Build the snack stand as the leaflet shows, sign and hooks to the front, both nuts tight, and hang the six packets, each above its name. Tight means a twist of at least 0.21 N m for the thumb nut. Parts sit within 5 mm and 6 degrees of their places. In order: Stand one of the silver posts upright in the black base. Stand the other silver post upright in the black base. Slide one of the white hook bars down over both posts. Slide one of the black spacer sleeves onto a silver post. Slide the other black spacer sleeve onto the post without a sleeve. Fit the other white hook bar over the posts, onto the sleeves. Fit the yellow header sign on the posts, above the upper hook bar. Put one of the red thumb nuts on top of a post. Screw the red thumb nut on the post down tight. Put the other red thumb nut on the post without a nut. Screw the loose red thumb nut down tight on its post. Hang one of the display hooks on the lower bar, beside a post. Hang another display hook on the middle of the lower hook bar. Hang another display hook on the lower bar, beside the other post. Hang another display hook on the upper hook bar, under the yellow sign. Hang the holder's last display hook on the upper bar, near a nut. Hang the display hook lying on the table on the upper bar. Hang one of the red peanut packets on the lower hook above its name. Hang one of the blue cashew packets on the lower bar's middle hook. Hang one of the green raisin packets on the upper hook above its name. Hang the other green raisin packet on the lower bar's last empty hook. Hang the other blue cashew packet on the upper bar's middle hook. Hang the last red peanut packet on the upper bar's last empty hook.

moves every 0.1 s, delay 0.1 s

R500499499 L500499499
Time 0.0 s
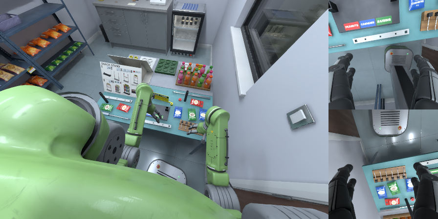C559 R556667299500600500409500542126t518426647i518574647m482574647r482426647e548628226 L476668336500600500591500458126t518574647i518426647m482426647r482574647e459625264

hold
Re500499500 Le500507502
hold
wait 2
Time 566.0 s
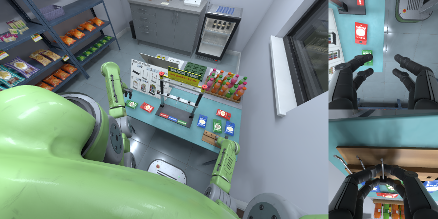C559 R613720304528588537412509546000t518492643i518503642m482512646r482487646e550638223 L432657364500600500458500409045t518531646i518470646m482470646r482530646e451612291

R500493499
R500494499
R500495500
R500494500
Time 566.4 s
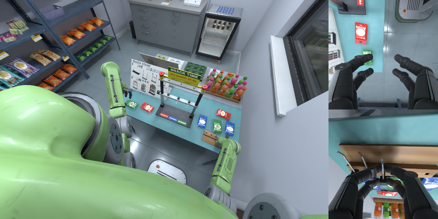C559 R613717304528588538412509546000t518492643i518503642m482512646r482487646e549637222 L432657364500600500458500409045t518531646i518470646m482470646r482530646e451612291

R500493500
R500494499
R500496499
R500497499
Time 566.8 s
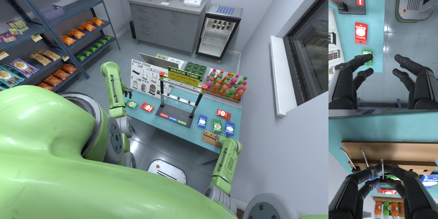C559 R613715304528588538412509546000t518492643i518503642m482512646r482487646e549637222 L432657364500600500458500409045t518531646i518470646m482470646r482530646e451612291

R500498499
hold
hold
R494491501
R486481504
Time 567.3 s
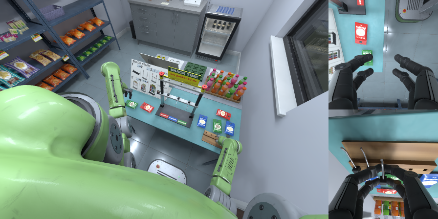C559 R613715304528588538412509546000t518492643i518503642m482512646r482487646e549637222 L432657364500600500458500409045t518531646i518470646m482470646r482530646e451612291

R479471507501499501500
R475465508
R473463508500499501500
R473463508
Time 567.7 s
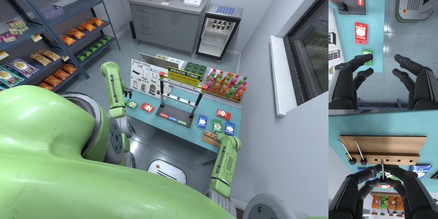C559 R605704307528588538411508546000t518492643i518503642m482512646r482487646e546634218 L432657364500600500458500409045t518531646i518470646m482470646r482530646e451612291

R473463509500499501500
R474463510500499502500
R475462509
R476461508
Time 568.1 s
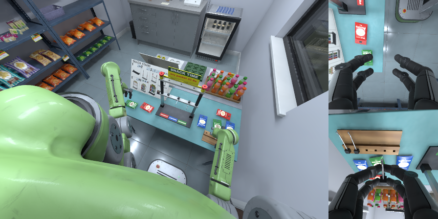C559 R593688311526588538411507545000t518492643i518503642m482512646r482487646e546631216 L432658364500600500458500409045t518531646i518470646m482470646r482530646e451612291

R475461509500499501500
R474462510
R473464512500499501500
R473465515
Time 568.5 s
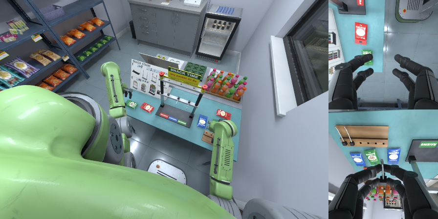C559 R583672315526589539410507544000t518492643i518503642m482512646r482487646e547627217 L432658364500600500458500409045t518531646i518470646m482470646r482530646e451612291

R473467518e503494522
R473468520
R472469521
R471469521
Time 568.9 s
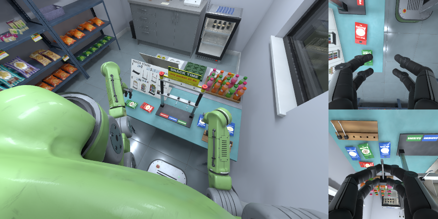C559 R572658323525589539410506544000t518492643i518503642m482512646r482487646e548624225 L432657364500600500458500409045t518531646i518470646m482470646r482530646e451612291

R473470522
R474469523
R474468523
R474468523
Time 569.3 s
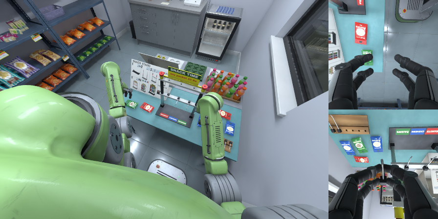C559 R560645333525589539410506544000t518492643i518503642m482512646r482487646e547618237 L432657364500600500458500409045t518531646i518470646m482470646r482530646e451612291

R475469524
R477471526
R483477529
R489484531
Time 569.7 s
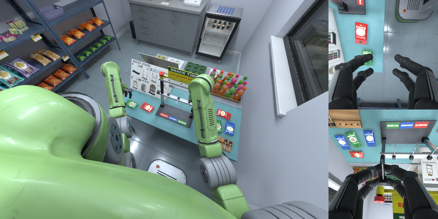C559 R550632344525589538410506544000t518492643i518503642m482512646r482487646e544610251 L432657364500600500458500409045t518531646i518470646m482470646r482530646e451612291

R494491531
R499495529
R502499523
R504501515
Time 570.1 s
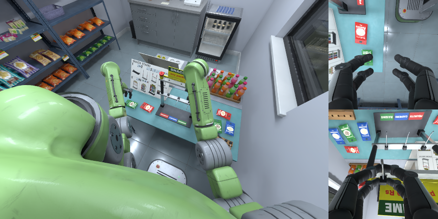C559 R547628358525589538410506544000t518492643i518503642m482512646r482487646e542603263 L433657364500600500458500409045t518531646i518470646m482470646r482530646e452612290

R503501507
hold
hold
hold
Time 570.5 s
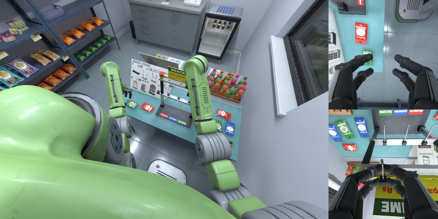C559 R548628362525589538410506544000t518492643i518503642m482512646r482487646e542602267 L432657364500600500458500409045t518531646i518470646m482470646r482530646e451612290

hold
hold
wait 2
R502499497
hold
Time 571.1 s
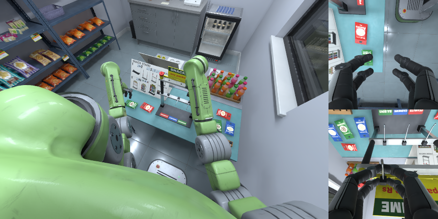C559 R548628362525589539410506544000t518492643i518503642m482512646r482487646e542602267 L432657364500600500458500409045t518531646i518470646m482470646r482530646e451612290

hold
hold
R501501499
R501502500
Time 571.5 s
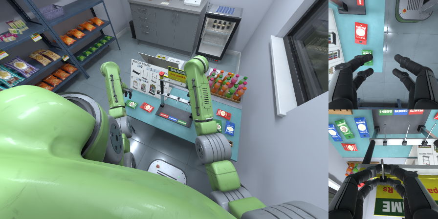C559 R548628362525589539410506544000t518492643i518503642m482512646r482487646e542602267 L432657364500600500458500409045t518531646i518470646m482470646r482530646e451612290

R502503500
R502502500
R502501500
hold
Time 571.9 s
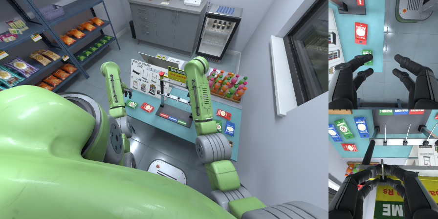C559 R548630363525589539410506544000t518492643i518503642m482512646r482487646e542603267 L432657364500600500458500409045t518531646i518470646m482470646r482530646e451612290

hold
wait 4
R500500498
R499500498
R499501498
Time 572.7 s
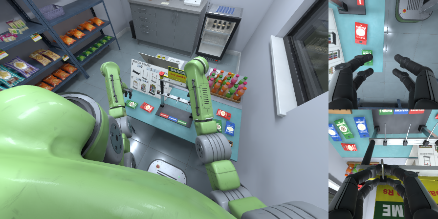C559 R548630363525589539410506544000t518492643i518503642m482512646r482487646e542603267 L432657364500600500458500409045t518531646i518470646m482470646r482530646e451612290

R500501498
R501502498
R502502498
R502503498
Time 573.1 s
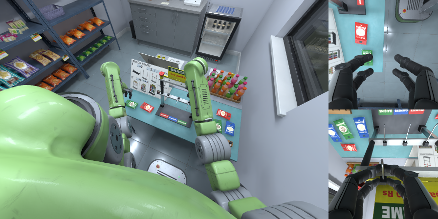C559 R548631363525589539410506544000t518492643i518503642m482512646r482487646e542603267 L432657364500600500458500409045t518531646i518470646m482470646r482530646e451612290

R501503499
hold
R500502498
R501502498
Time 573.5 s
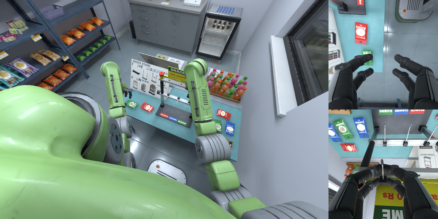C559 R548632363525589539410506544000t518492643i518503642m482512646r482487646e542604267 L432657364500600500458500409045t518531646i518470646m482470646r482530646e451612290

R501503499
R501502499
R501502498
R501502498
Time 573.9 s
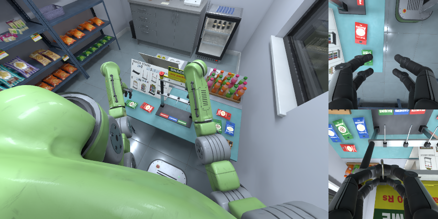C559 R548633363525589539410506544000t518492643i518503642m482512646r482487646e542605266 L432657364500600500458500409045t518531646i518470646m482470646r482530646e451612290

R502502499
R501503499
R501503498
R501504498r500528485
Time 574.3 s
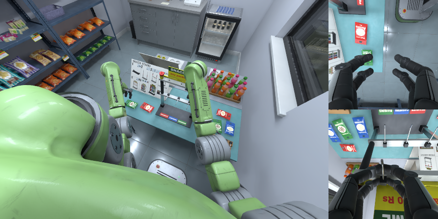C559 R549634363525589539410506544000t518492643i518503642m482512646r482487646e542605266 L433657364500600500458500409045t518531646i518470646m482470646r482530646e452612291

R502505498
R501499499i500482490m500471485
R501499499m500471484r500528485
hold
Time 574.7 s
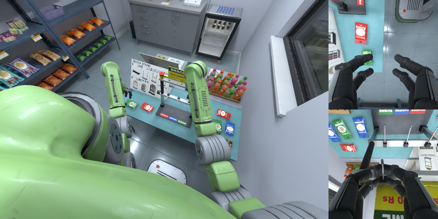C559 R549634363525589539410506543000t518492643i518503642m482513646r482487645e542605266 L433657364500600500458500409045t518531646i518470646m482470646r482530646e452612291

R501500498
hold
hold
R502500498
R502498498t500509496i500488493m500476488r500523489
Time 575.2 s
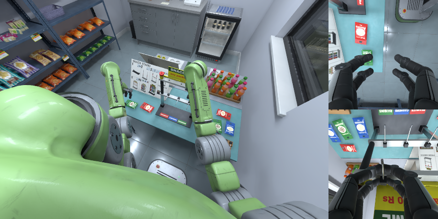C559 R549634363525589539410506544000t518492643i518503642m482513646r482487645e542605266 L433657364500600500458500409045t518531646i518470646m482470646r482530646e452612291

R501494496t500500499i500501500m500490496r500510496
R500490493t500492503i500512504m500502500r500498501
R498485490t500491503i500514504m500504501r500496501
R496482487m500504501r500496501
